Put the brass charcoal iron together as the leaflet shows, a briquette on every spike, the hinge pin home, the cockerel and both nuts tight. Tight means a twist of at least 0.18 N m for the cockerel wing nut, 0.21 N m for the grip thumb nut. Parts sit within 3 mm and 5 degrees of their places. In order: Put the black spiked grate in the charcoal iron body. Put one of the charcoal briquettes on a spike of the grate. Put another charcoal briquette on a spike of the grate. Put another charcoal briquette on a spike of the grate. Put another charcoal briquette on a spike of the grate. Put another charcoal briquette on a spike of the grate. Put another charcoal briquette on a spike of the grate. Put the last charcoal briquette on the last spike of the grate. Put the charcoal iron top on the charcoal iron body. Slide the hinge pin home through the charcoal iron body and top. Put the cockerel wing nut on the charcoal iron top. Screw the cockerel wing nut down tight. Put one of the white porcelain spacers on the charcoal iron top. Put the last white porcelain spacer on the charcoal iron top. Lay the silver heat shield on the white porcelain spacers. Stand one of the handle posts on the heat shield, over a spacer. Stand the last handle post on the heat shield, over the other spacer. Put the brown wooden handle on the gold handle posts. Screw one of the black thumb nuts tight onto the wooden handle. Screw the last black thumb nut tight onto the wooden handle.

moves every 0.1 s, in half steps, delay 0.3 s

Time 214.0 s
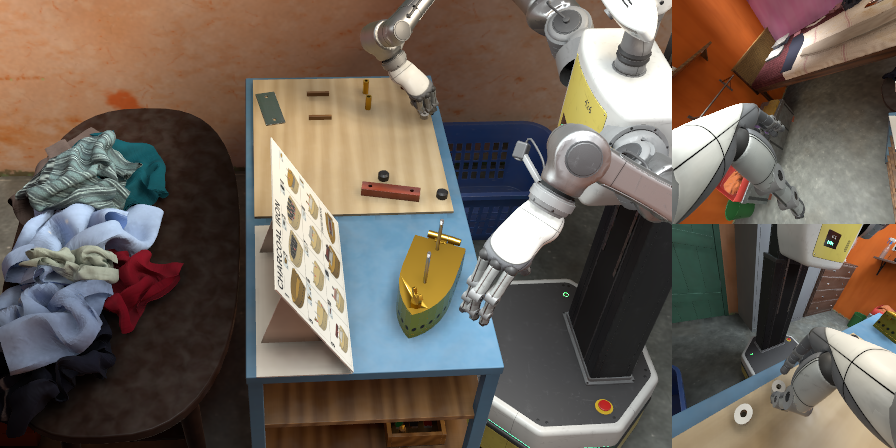C545 R568851704525594523565502424019t515526634i516575636m507547580r489543571e597765758 L566745458500600500572500570104t509510633i525388635m507387635r489387631e665734470

hold
R502500500500500500500
hold
Rt500502500i499497499
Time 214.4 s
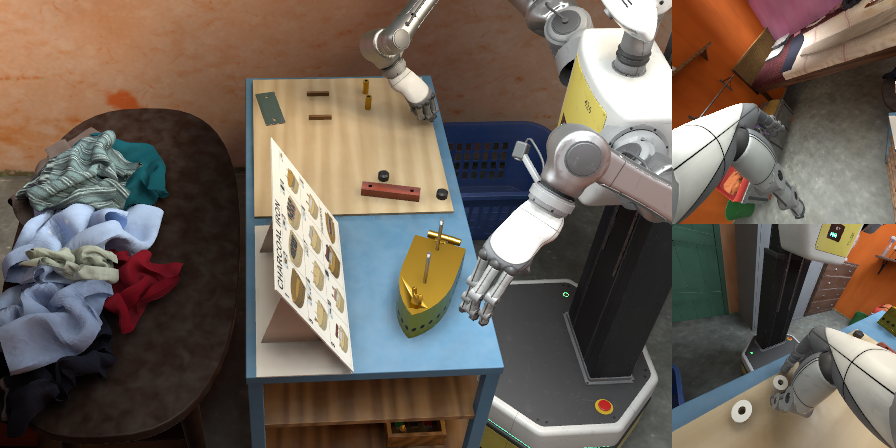C545 R568855704525594523565502424021t514525634i517576636m507547580r489543571e595768757 L566745458500600500572500570104t509510633i525388635m507387635r489387631e665734470

Rt501505500i500494500
hold
Rt501505500i500495500
Rt500504500i500494500
Rt500504500i500494500
Rt501504500i501494500
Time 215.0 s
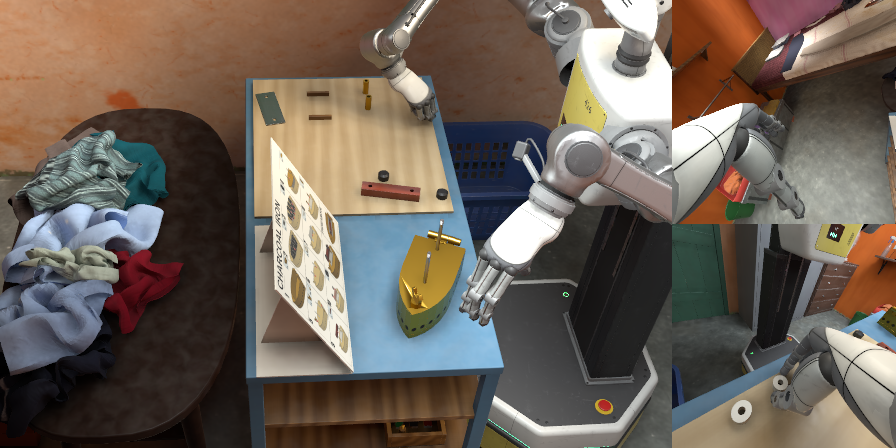C545 R568855704525594523565501424015t515528634i516572636m507547580r489543571e595768757 L566745458500600500572500570104t509510633i525388635m507387635r489387631e665734470

R502496502t500502499i501495498
R502488502t501509497i502488496m500500498r500501498
R502474500t501517495i502484494m500500496r500500497
R501462496t501511497i501491497r500500497
